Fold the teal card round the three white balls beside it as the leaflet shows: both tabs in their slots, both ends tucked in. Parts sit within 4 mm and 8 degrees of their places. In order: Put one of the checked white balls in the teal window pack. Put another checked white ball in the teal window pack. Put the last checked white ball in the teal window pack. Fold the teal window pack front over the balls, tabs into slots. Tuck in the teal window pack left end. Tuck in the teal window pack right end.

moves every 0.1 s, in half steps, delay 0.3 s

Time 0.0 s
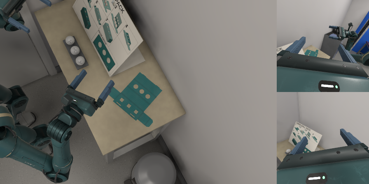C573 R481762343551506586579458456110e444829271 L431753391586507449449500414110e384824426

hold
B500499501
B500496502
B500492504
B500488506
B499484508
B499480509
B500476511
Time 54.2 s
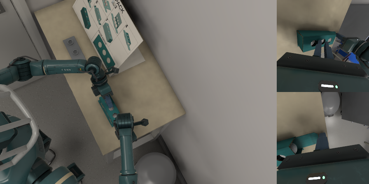C573 R511872309509598484548481414000e510826243 L491858343533576444537435433011e399828371

R495488509e510488501
R493484511509498505500e511484493
R492484517517498510500e509486485
R488488521523500514500e504492478
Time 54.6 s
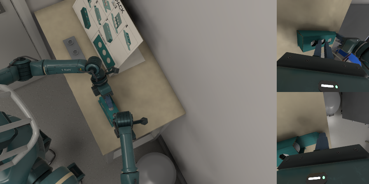C573 R510871310509598484547481413000e511824244 L491858343533576444537435433011e399828371

R488490521526500516500
R497494506523500514500
R505498491519500510500
R512506481517500508500
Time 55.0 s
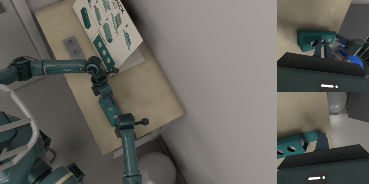C573 R508868313501600498548497412000e513821239 L491858343533576444537435433011e399828371

R514516481517500508500
R509522487515500509500
R504522496513500509500
R500514504511500507500
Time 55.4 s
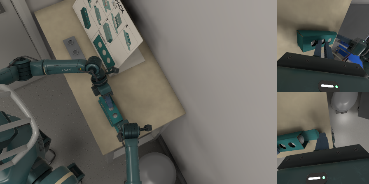C573 R510869310495599511547512413000e513819228 L491858343533576444537435434011e399828371

R497506510509500505500
R495500513506500503500
R495496513504500502500
R495498515504500502500
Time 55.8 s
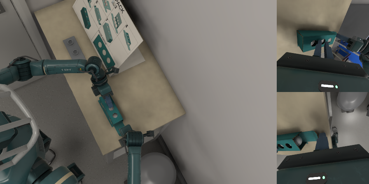C573 R509871310489598519547522414000e511819224 L491858343533576444537435434011e399828371

R494498517504500504500
R492488519504500504500
R492474519
R488466525502500502500
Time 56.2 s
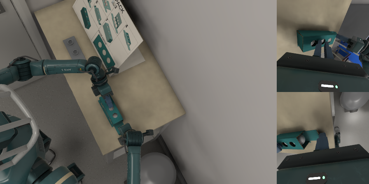C573 R508871313488597522546526415000e511819225 L491858343533576444537435433011e399828371

R485466532
R483474534
R485484532
R488490527
